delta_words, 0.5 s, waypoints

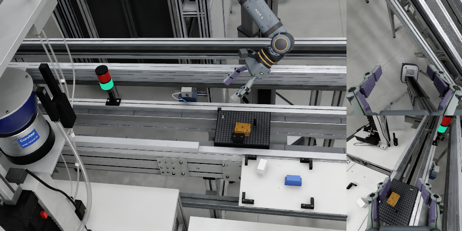R 48 1049 1018, -75 64 -15, -20 0 98, 69. L 810 875 1576, 13 94 -32, -73 -13 -68, 106. Camera 1261, -11 75 66, 99 15 0

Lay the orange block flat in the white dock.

R right 20 down 91 near 16 ccw 30 open 4 L right 0 tipaway 0
